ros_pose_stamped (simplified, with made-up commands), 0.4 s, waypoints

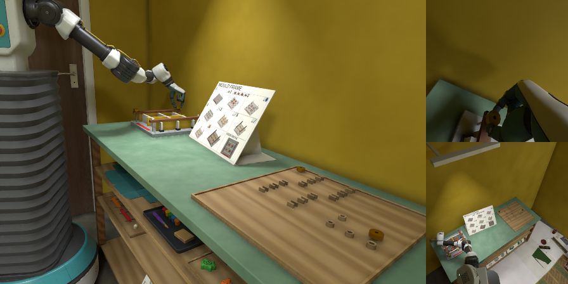R 386 -692 878, 1 0 -100, 27 -96 0, 10, tips 15 29 124, 15 65 126, 6 44 65, -10 41 57, -22 41 52. Base. Camera -1259 -631 1126, 95 -16 -27, -15 -99 5
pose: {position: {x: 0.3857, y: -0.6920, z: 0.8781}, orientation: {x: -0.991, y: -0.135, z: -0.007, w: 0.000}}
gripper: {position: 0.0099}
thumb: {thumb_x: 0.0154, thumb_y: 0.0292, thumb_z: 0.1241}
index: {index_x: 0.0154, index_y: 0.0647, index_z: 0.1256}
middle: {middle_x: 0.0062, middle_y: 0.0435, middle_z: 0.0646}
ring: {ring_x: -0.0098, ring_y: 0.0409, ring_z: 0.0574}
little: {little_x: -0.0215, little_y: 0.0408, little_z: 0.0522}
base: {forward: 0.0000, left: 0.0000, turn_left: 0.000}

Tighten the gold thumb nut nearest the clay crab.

pose: {position: {x: 0.3860, y: -0.6913, z: 0.8778}, orientation: {x: -0.978, y: 0.207, z: -0.002, w: -0.001}}
gripper: {position: 0.0000}
thumb: {thumb_x: 0.0197, thumb_y: 0.0584, thumb_z: 0.1128}
index: {index_x: 0.0207, index_y: 0.0340, index_z: 0.1125}
middle: {middle_x: 0.0062, middle_y: 0.0456, middle_z: 0.0625}
ring: {ring_x: -0.0098, ring_y: 0.0430, ring_z: 0.0559}
little: {little_x: -0.0214, little_y: 0.0415, little_z: 0.0512}
base: {forward: -0.0001, left: 0.0000, turn_left: 0.000}
